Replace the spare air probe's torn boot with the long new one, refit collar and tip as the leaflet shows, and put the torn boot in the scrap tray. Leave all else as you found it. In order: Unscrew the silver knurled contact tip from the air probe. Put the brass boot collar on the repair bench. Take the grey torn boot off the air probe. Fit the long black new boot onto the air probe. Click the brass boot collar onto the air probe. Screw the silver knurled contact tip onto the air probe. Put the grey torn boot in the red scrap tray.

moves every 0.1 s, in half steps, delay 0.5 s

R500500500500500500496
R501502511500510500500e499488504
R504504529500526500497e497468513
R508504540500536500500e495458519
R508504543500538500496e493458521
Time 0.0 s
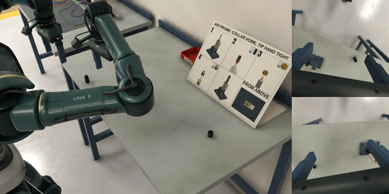C538 R456636461500600500434500575110e482608397 L399640503500600499434501575110e343595552

R508506543500538500500e492468525
R508506543500538500496e493482531
R510506542500538500500
R511506543501538498497
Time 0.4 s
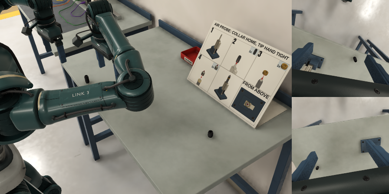C538 R456636465500600499445501583103e482605398 L399640503500600499434501575110e343595552

R511506543501538498500
R508506543500536500496
R507506542500536500500
R508506543501538498496
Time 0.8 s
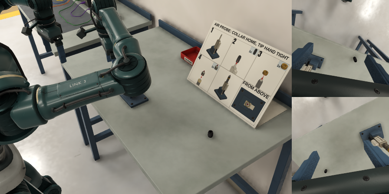C538 R458637475500600499471501596095e480598404 L399640503500600499434501575110e343595552

R510506542501538498500
R510506542502538501497
R508506543502538501500
R508506543501536498496
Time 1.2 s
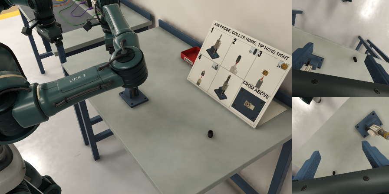C538 R460639484500600499499501600088e478598412 L399640503500600499434501575110e343595552

R508506543501536498500
R508506543500538500496
R508508543500538500500
R508508543501538498497
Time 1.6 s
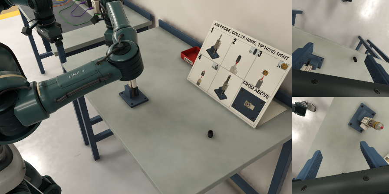C538 R462640494499600499529501596081e476598420 L399640503500600499434501575110e343595552

R508506540501538498500
R507504542500536500496
R507506542500536500500
R508506540501538498500
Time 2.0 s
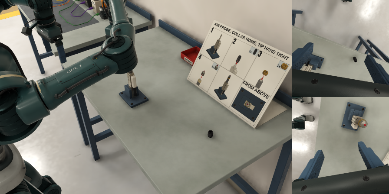C538 R464641503499600499555501584073e472598428 L399640503500600499434501575110e343595552

R507504529501528498500
R504502514
R502500504500502500500
R500500500
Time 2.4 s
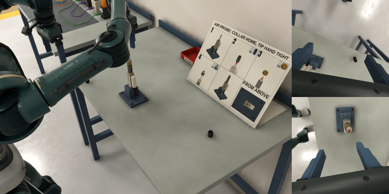C538 R466643513499600499576501565066e466598437 L399640503500600499434501575110e343595552

hold
R500500500500510500500
R500502503500524500497
R500504503500534500500
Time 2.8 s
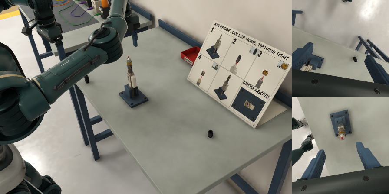C538 R467644518500600500586501552066e460598444 L399640503500600499434501575110e343595552

R500504503500536500500
R502504501500536500500
R500506503500536500500
R500506503500536500500
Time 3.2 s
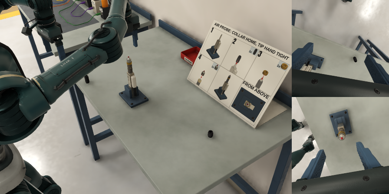C538 R467644518499600499588501547066e460599444 L399640503500600499434501575110e343595552

R500504503500536500500
R500504503501536498500
R499504502501536498497
R499504502500534500500
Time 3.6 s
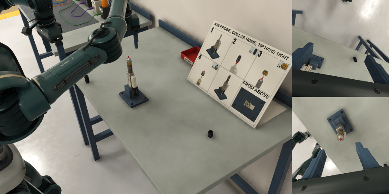C538 R467645519499600500598501521063e460599444 L399640503500600499434501575110e343595552

R500504503500534500500
R500504503500536500500
R502504501500536500500
R502504501500536500500
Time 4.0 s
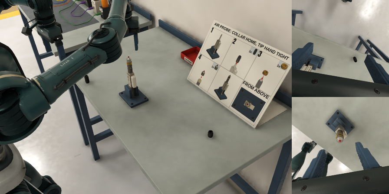C538 R467646519500600500600500493062e460599445 L399640503500600499434501575110e343595552

R500504503500536500497
R500504503500536500500
R500504503500536500500
R500502503500536500500
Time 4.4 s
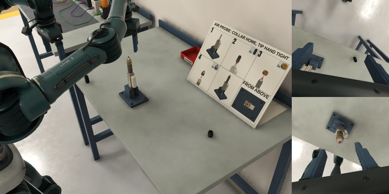C538 R467646520500600500594500467060e459599445 L399640503500600499434501575110e343595552

R499502502500536500500
R499504502500534500500
R500504503500534500497
R500504503500536500497
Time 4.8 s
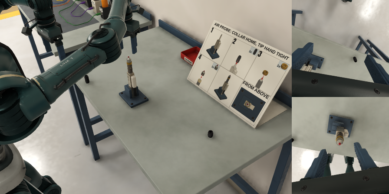C538 R467647520500600500581500442057e459600445 L399640503500600499434501575110e343595552

R500504503500536500500
R502502501500526500500
R502502501500512500500
R500500500
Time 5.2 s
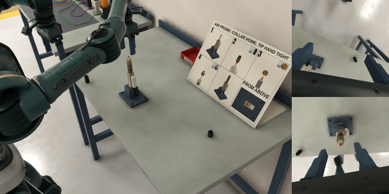C538 R467648521500600500563500422057e458600446 L399640503500600499434501575110e343595552

hold
hold
R500500500
hold
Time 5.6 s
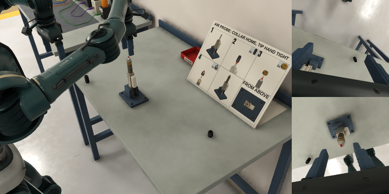C538 R468649521500600500544500410054e458600447 L399640503500600499434501575110e343595552

hold
R500502500500514500500
R500504500500530500500
R500504500500536500500
R500504500500536500500
R500504500500536500500
R500504500500536500497
